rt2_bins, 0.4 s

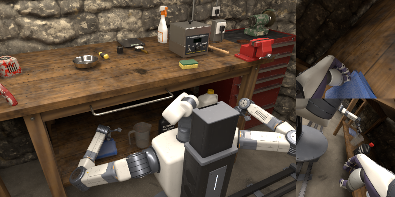R 198 -394 621, 0 -2 -100, 50 87 -1, 30, tips 15 24 125, 21 70 126, 4 69 125, -13 70 121, -28 72 109. L 636 233 464, 16 -5 -99, -95 27 -17, 0, tips 16 -38 126, 23 -52 126, 5 -49 126, -13 -47 122, -28 -49 109. Base. Camera -574 456 1477, 79 -35 -50, -41 -91 -2

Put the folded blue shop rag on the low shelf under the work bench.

0 128 128 128 128 128 128 175 128 128 128 128 128 128 128 128 128 128 128 128 128 128 128 131 127 126 128 128 128 196 126 159 135 129 105 133 127 111 130 129 117 127 128 114 129 128 128 128
